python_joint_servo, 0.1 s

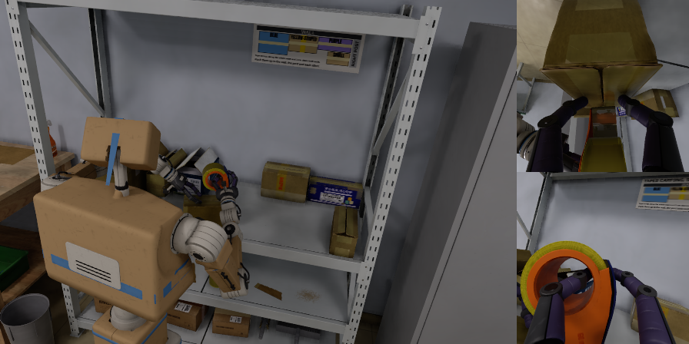R joints 25 8 -27 102 -4 -8 98, 567 -58 267, 79 52 33, 47 -86 21, 21, tips 0 -20 145, 0 17 147. L joints 82 27 -69 90 -59 -8 -5, 521 42 144, 37 -63 -68, 86 50 0, 45, tips 0 31 146, 0 -30 147. Torso joints 487. Base. Camera -725 -705 976, 84 32 -43, 39 -92 7
right.servo_j([0.443, 0.137, -0.464, 1.773, -0.078, -0.147, 1.708])
right.gripper.move(0.021)
right.move_thumb(0.000, -0.020, 0.145)
right.move_index(0.000, 0.017, 0.147)
left.servo_j([1.425, 0.478, -1.213, 1.569, -1.023, -0.135, -0.084])
left.gripper.move(0.045)
left.move_thumb(0.000, 0.031, 0.146)
left.move_index(0.000, -0.030, 0.147)
torso.move(0.487)
base.move(0.000, 0.000, 0.000)

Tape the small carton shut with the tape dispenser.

right.servo_j([0.444, 0.134, -0.505, 1.785, -0.072, -0.164, 1.640])
right.gripper.move(0.005)
right.move_thumb(0.000, 0.004, 0.134)
right.move_index(0.000, -0.025, 0.120)
left.servo_j([1.428, 0.487, -1.213, 1.579, -1.040, -0.132, -0.077])
left.gripper.move(0.050)
left.move_thumb(0.000, 0.034, 0.147)
left.move_index(0.000, -0.033, 0.149)
